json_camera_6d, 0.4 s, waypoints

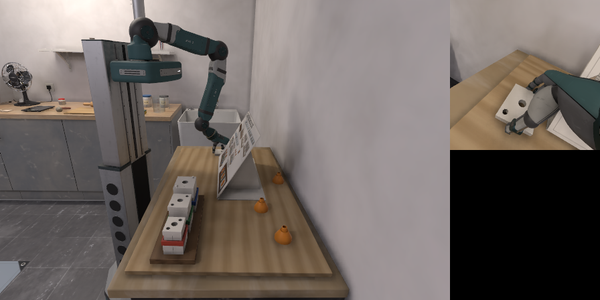R -15 8 1373, -4 73 68, 100 0 6, 57, tips 16 -3 125, 15 95 125, 6 44 66. Base. Camera 528, 2 -93 -36
{"arm": {"position": [-0.015, 0.008, 1.373], "rotation": [-0.041, -0.684, 0.728, 0.998, 0.002, 0.059], "gripper": 0.057, "thumb": [0.016, -0.003, 0.125], "index": [0.015, 0.095, 0.125], "middle": [0.006, 0.044, 0.066]}, "base": [0.000, 0.000, 0.000]}

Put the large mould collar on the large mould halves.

{"arm": {"position": [-0.014, -0.008, 1.367], "rotation": [-0.041, -0.685, 0.728, 0.998, 0.003, 0.060], "gripper": 0.042, "thumb": [0.016, 0.010, 0.126], "index": [0.015, 0.082, 0.126], "middle": [0.006, 0.045, 0.064]}, "base": [0.000, 0.000, 0.000]}
